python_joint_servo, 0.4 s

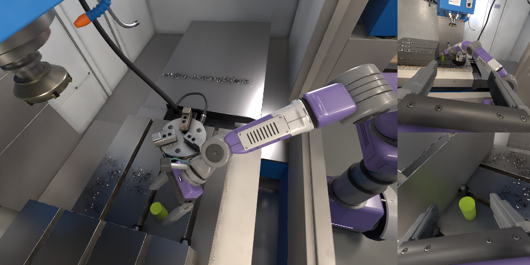R joints 38 47 -39 58 72 19 118, 450 -800 106, 52 -62 -59, -76 -65 0, 94. L joints 10 10 8 96 63 94 73, 378 64 437, -16 -98 -7, -99 16 -4, 94. Torso joints 249. Camera 567 -608 639, -55 -23 -80, -25 96 -10
right.servo_j([0.664, 0.815, -0.672, 1.013, 1.256, 0.331, 2.066])
right.gripper.move(0.094)
left.servo_j([0.176, 0.166, 0.144, 1.671, 1.092, 1.643, 1.270])
left.gripper.move(0.094)
torso.move(0.249)

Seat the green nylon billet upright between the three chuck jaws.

right.servo_j([0.718, 0.933, -0.684, 0.865, 1.250, 0.352, 2.137])
right.gripper.move(0.064)
